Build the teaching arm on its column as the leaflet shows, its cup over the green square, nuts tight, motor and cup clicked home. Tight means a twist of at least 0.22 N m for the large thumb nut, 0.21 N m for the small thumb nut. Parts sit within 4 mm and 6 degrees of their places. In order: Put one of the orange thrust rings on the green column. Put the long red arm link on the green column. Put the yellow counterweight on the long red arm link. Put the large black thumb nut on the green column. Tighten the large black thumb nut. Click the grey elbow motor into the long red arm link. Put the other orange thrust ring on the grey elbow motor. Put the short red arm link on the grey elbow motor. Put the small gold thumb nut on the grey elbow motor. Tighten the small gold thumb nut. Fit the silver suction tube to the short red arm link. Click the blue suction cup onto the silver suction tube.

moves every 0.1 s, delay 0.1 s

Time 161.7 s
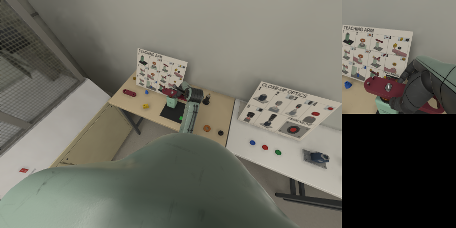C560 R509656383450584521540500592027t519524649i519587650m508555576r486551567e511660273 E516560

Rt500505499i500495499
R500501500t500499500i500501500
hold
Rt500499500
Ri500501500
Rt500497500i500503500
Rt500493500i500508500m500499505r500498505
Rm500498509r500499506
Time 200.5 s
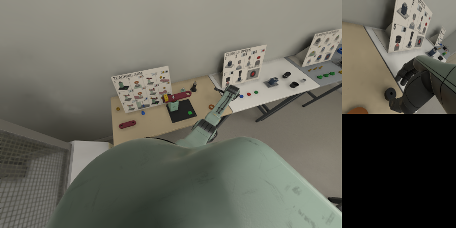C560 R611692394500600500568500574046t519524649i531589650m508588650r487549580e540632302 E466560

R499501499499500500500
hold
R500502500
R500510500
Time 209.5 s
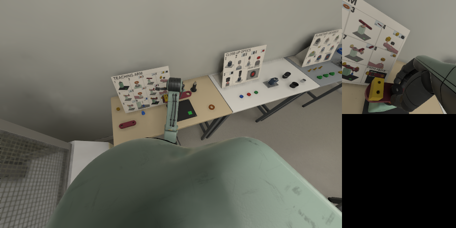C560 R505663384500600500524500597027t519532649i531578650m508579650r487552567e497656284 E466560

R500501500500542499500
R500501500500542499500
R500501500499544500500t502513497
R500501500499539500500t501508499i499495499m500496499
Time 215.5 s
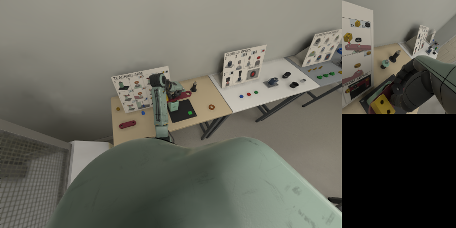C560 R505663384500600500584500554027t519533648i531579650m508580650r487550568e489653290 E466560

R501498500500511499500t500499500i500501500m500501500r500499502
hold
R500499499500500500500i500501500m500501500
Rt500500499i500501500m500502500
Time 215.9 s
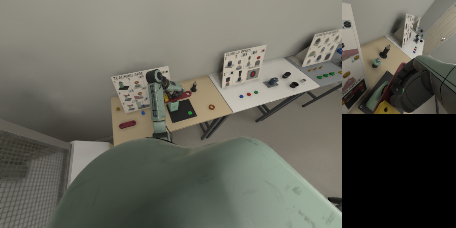C560 R505663384500600500593500538031t519530648i531580650m508580650r487549570e487650295 E466560

Rt500499500i500502500
Rt500499500i500502500
R500500500499499500500m500501500
R500500500500496500500m500501500r500500504
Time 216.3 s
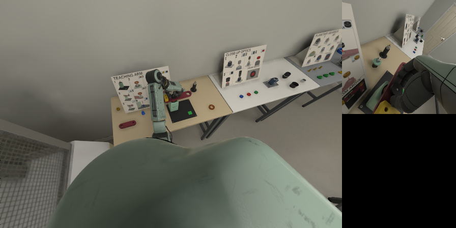C560 R505663384500600500592500538034t519530648i531582650m508582650r487549570e487650295 E466560

R500500500500480500500r500499506
R500500500500464500500t500499500i500501500r500499507
R500499499500457501500r500500505
R500499499500456501500r500500503
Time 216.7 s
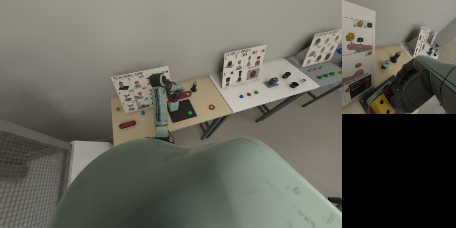C560 R505663384500600499572500569035t519529648i531583650m508583650r487548577e489653290 E466560

R501500500501457500500r500500502
R500501500501458500500
R500500500501459501500r500500501
R500500500500459501500
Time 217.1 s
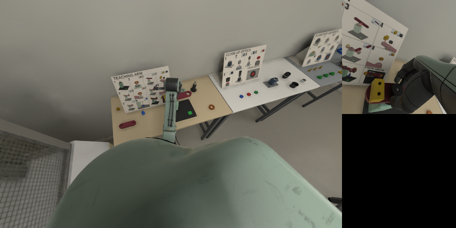C560 R504663384501600499515500599035t519529648i531584650m508583650r487548579e496656284 E466560

R501500500500459501500
R501500500500458501500t500502500i499498500m500497500
R500499500500457501500t500504500i499496500m500495500
R500499500500460501500
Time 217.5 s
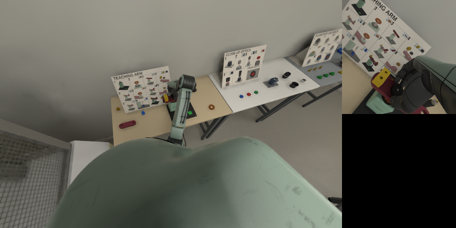C560 R504663384501600500453501588033t519530648i531583650m508582650r487548580e503653289 E466560

R501499500500477501500t500499500i500496500m500499500
R501500500500499501500t499502500i500501500m500499500
R499500500500521501500t500508498i500498499m500496498r500500498
R499500499500537501500t501511498i499497499m500495498r500500496
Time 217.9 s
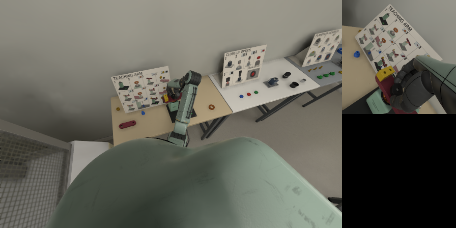C560 R505663384500600500436500577031t519530649i531580650m508580650r487548580e508650294 E466560

R500500499500542500500t502512497i499496499m500494498
R499500500500542500500t502512497i499495499m500493498r500500496
R499500500500542499500t502513497i500494498r500500497
R499499500500542499500r500500497
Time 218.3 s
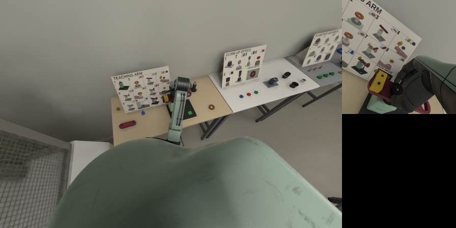C560 R505663384499600500493500600029t519532648i530580649m508580650r487548575e501655286 E466560

R499499500500542499500i500494499m499492497r500501497
R499499500500542499500t503513497r500501497
R499499500500542499500
R500500500500543499500r500501497
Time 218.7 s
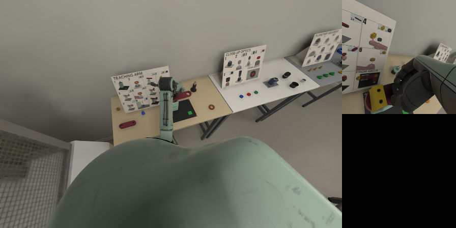C560 R505663384500600500555500584028t519532648i531580650m508580650r487549571e493655285 E466560

R500500500500545499500
R499499500500537499500t501507499i499497499m500496499r500500499
R499499500499520500500t500501500i500499500m500501500r500499502
R500499500499499500500t500499500i500501500
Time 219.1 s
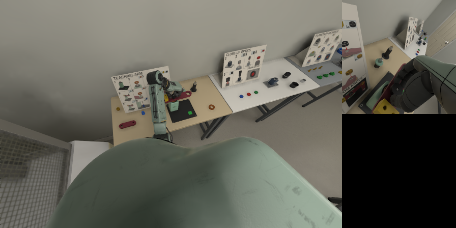C560 R505663384500600501591500541029t520532648i531580650m508579650r487550569e487651293 E466560

R500499500499475500500m500501500
R500500500500460500500t500499500i500501500m500501500
R500500499501457500500i500501500m500502500
R500500499501457500500
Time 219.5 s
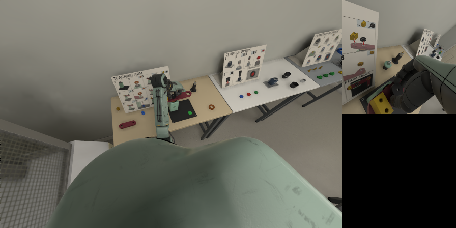C560 R505663384500600499568500573032t520530648i531581650m508581650r487549571e490653289 E466560

R500500500500458500500i500501500
R500500500500458501500
R500500500500459501500i500501500m500501500r500500504
R501500500501459501500r500499505
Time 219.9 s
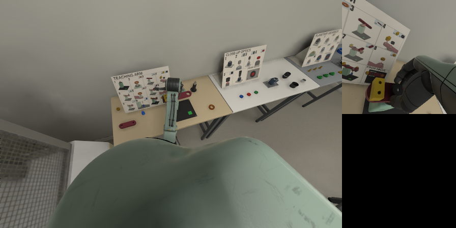C560 R504663384501600499510501599033t520530648i531582650m508583650r487549571e497656284 E466560

R501500500500459501500m501500500r500499508
R501500500500458501500t500504500i500496500m500496500r500500506
R501500500500456501500m500495500
R501499500500465501500t499500500i499495500m500495500
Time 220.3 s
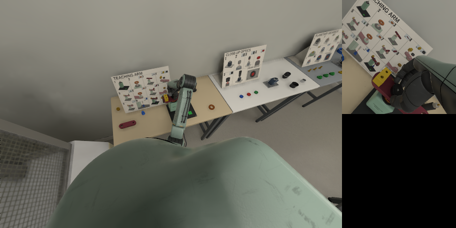C560 R505663384501600500449500586031t520530649i531581650m508581650r487548579e504653289 E466560

R500499501500484501500t500504499i499500500m500499499
R500500500500505501500t500510498i499497499m500497498r500500497
R499500499500526500500t501514497i499496499m500497498
R499499499500539500500t501510498i500497499m500498499r500500496
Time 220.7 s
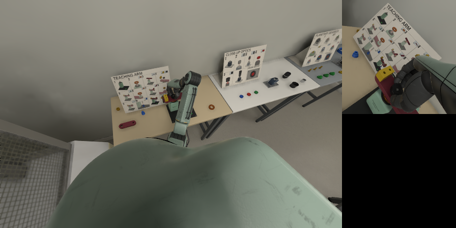C560 R505663384500600500439500579028t519532648i531580650m508580649r487549578e507650293 E466560

R499499500500543500500t502510498i499496499m500496499r500500496
R499500501500543500500t502512497i499494498m500494498
R499499500500542500500t502513497r500500497
R499499500500542499500r500501497
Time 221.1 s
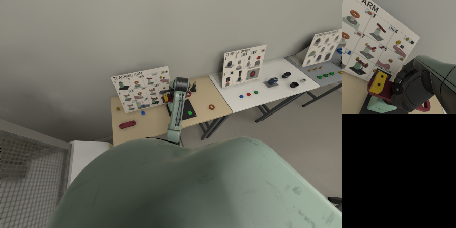C560 R505663384499600499499501600027t519533648i530579650m508580649r487549574e500655285 E466560

R500499500500542499500t503514496i499492498m500493498r500501497
R500499500500542499500r500501497
R500499500500542499500r500501497
R499499500500543499500
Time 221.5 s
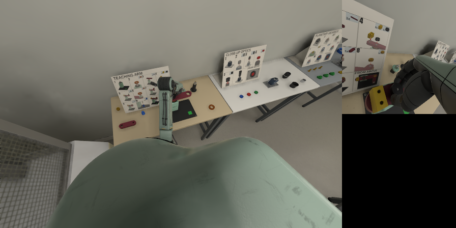C560 R505663384499600500559501581027t520533648i531579650m508579649r487550570e493655285 E466560

R499499500500545499500t501513497i499493498m499494498r500501498
R500499500500533499500t501506499i500497499m500497499r499500500
R500499500499515499500t500499500i500501500m501500500r500499501
Rm500501500
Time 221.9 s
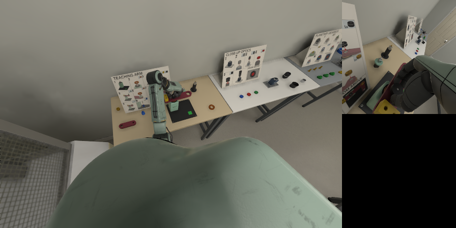C560 R505663384500600501592500539028t519532648i531579649m508579649r486551568e487651293 E466560

R500499500500501500500m500501500
R500499500t501500500i500501500m500501500
Rt500499500i500502500m500502500
hold
R500499500500499500500
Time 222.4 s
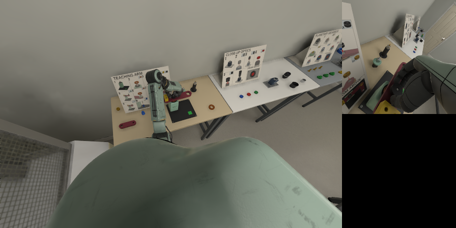C560 R505663384500600500593500538032t520531648i531582650m509582650r487550569e487650295 E466560

R500500500500497500500r500500501
R500500500499484500500t500499500m500501500r500499505
R500500500499466500500r500499506
R500500499500458500500r500499506
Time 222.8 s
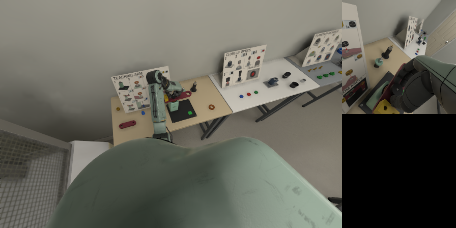C560 R505663384500600500588500548033t519530648i531583650m508583650r487549571e488651293 E466560

R500500499501457500500t500499500i500501500r500500505
R501500499501457501500
R500500500501458501500r500500503
R500500500501459501500
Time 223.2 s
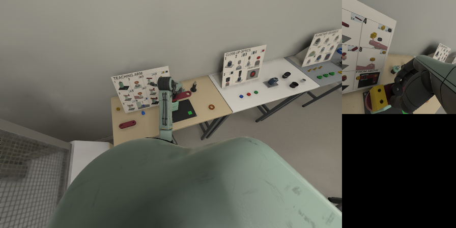C560 R504663384501600499541500591035t519529648i531583650m508583650r487549578e494655285 E466560

R501500500500459501500
R501499500500459501500
R500500500500458501500t500502500i500499500m500498500
R500500500500457501500t500504500i500496500m500495500
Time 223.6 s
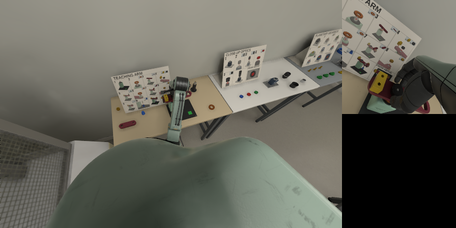C560 R504663384501600500479501598035t519529648i531584650m508583650r487548580e501654286 E466560

R501500500500458501500
R501499500500474501500t500499500i500496500m500496500
R501499500500494501500t499501500i499500500m500499500
R500500500500516501500t499508499i499498500m500497499r500500498
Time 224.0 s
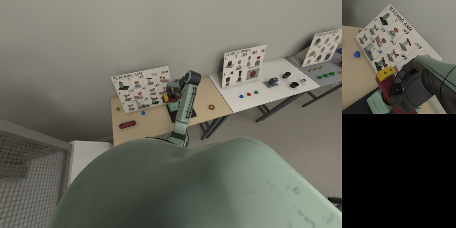C560 R504663384501600500431500572031t521530649i531580650m508580650r487548580e508649294 E466560

R499500499500535500500t500514497i499496499m500495498r500500496
R499500499500542500500t501516496i500494498m499493497
R499500500500542500500t503516496i499493498m499491497r500500496
R499500500500542499500r500500497
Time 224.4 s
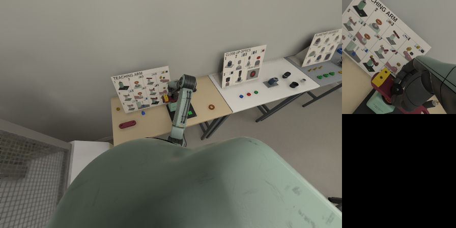C560 R505663384500600500467500594028t518533648i531579650m508580650r487548576e503654288 E466560

R499499500500542499500t503514497r500500497
R499499500501542499500r500501497
R499500500500542499500r500501497
R500499500500542499500
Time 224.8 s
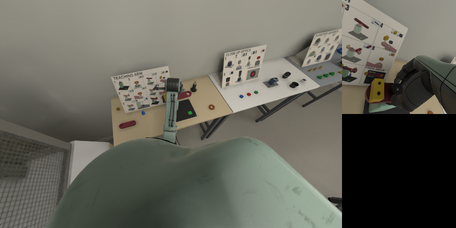C560 R505663384500600500530500595027t519533648i530579649m508579650r487549572e495656284 E466560

R500500500500543499500r500501497
R500500500500544499500
R499499500500540500500t502510498i500495499m500495498
R499499500499524500500t500502500i500499500m500499500r500499501
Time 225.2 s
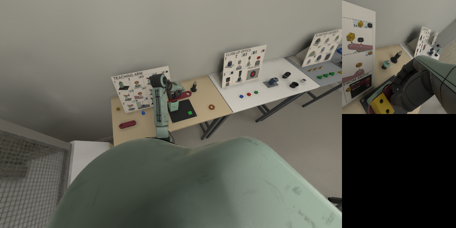C560 R505663384500600500582500557027t519533648i530579649m508579650r487550569e489653291 E466560

R500499500499503499500t500499500i500501500m500501500r500499502
R500499499499479499500
R500500499500462500500t500499500i500501500m500501500
R500500500500457500500i500501500m500501500
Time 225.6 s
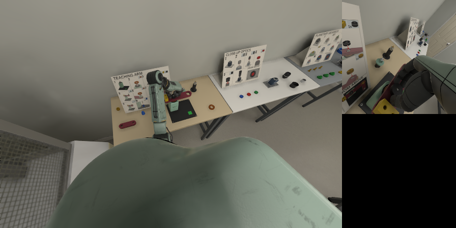C560 R505663384500600499586500552031t519531649i531581650m508581650r487549570e488652292 E466560

R500500500500457500500t500498500i500502500m500502500
R500500500501458501500
R500500500501458501500r500500501
R500500499500459501500m500501500r500499505
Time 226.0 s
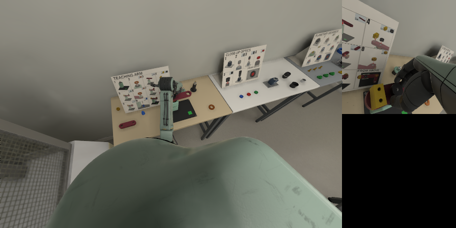C560 R504663384501600499537500593034t519529649i531583650m508583650r487549570e494656284 E466560

R500500500500459501500r500499507
R501500500500459501500r500499506
R501500500500458501500t500504500i500497500m501496500r500500505
R500500500500457501500t500505500i500495500m501494500
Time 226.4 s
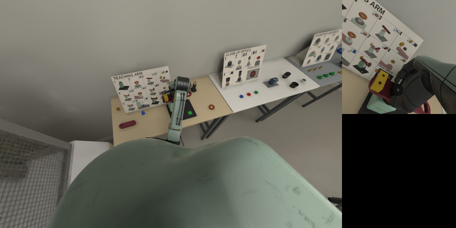C560 R504663384501600500474501597035t519529649i531583650m508583650r487548577e502654287 E466560

R501499500500462501500t500505500
R501499500500480501500t500502499i500501500m500499499
R500500500500501501500t500508498i500499499m499496498r500500498
R499500500499522501500t500513497i499496499m499494497r500500496
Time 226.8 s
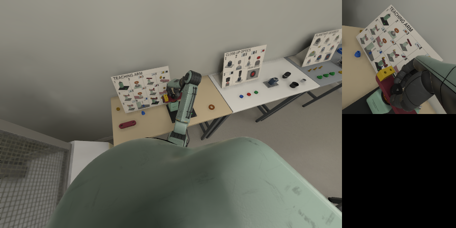C560 R504663384501600501431500572030t520531649i531580650m509580651r487548580e508649294 E466560

R499500500500537500500t500512497
R499499500500543500500t501513497m500494498r500500496
R499499500500543500500t501514497i500495499m500493498r500500497
R500500501500542499500r500500497
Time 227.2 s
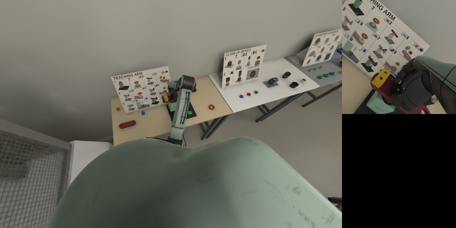C560 R504663384500600499471500596028t519533648i530579650m508580650r487548575e502654287 E466560

R500499500500542499500t502515496i499493498m500491497r500501497
R500499500501542499500i499494498r500501497
R500500500500542499500
R500499500500542499500r500501497
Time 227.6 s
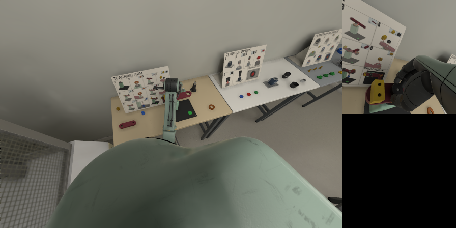C560 R505663384499600500534500594027t519533648i531579650m508580650r487549571e495656284 E466560

R500499500500543499500
R500499500499545499500
R500499500499536499500t500507499i499497500m500496499
R500499500500518499500t499500500i500499500m500499500r500499501
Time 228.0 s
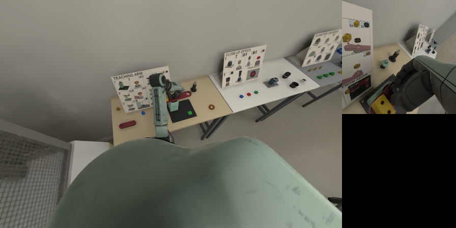C560 R505663384500600500585500552027t520533648i531579649m508580650r487550569e488652292 E466560

R500499499500505500500i500501500m500501500
Rt501500500
Rt501499500i500501500m500501500r500500501
Ri500501500m500501500
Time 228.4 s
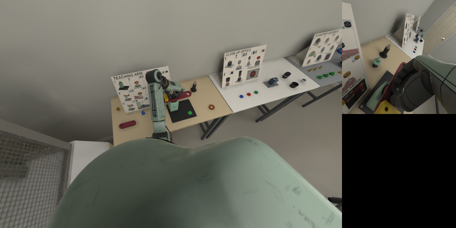C560 R504663384500600500593500538030t520532649i531581650m508581650r487549569e487650295 E466560

Rt500498500i500503500m500503500
Rm500502500
hold
R500500500500498500500i499500500r500499504
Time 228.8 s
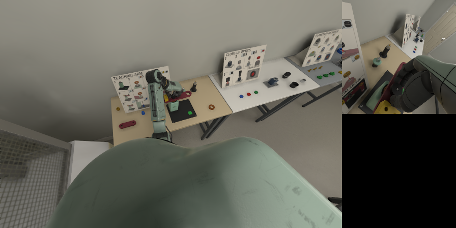C560 R504663384500600500593500538035t520530649i531583650m508584650r487549570e487650295 E466560

R500500500500487500500r500499507
R500500500500469500500r500499507
R500500499500459500500t499499500r500500505
R501499499500457500500r500500503
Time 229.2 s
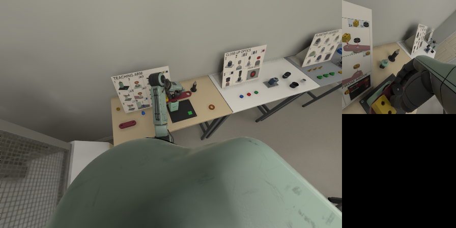C560 R505663384500600499576500565035t520529649i530583650m508584650r487548577e489652291 E466560

R501499500501457501500
R500500500501458501500
R500500500500459501500
R500500500500459501500
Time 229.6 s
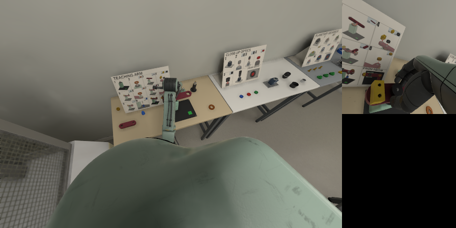C560 R504663384501600499521501598035t519529649i530583650m508584650r487548579e495656284 E466560

R501500500501459501500
R501500500501459501500t500502500i500499500m500497499
R500500500500458501500t500506500i500496500m500494499
R500500500499457501500m500494500
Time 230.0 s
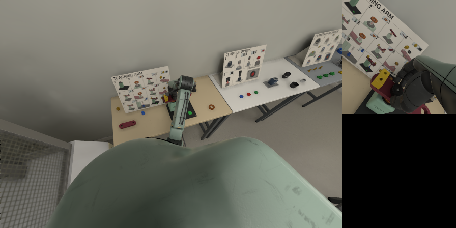C560 R504663384501600500460500591034t519530649i530583650m508582650r487548579e503654287 E466560

R501500500500470501500t500501500i500496500m500501500
Rt500504499i501500500m500499499
R500500500500512500500t499510497i500498499m500496498r500501498
R499500500499532500500t500514497i499496499m499493498r500500496
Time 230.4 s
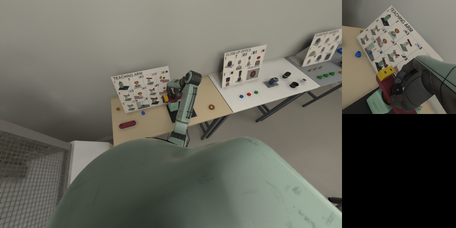C560 R505663384500600501433500574030t520531649i531580650m508581650r487548579e508650294 E466560

R499500500500541500500t500512497i499496499m499494498
R499500500500543500500t502513497i499496499r500500497
R500499500500542500500t502514497i499495499m500493498r500500497
R500500500500542500500r500500497
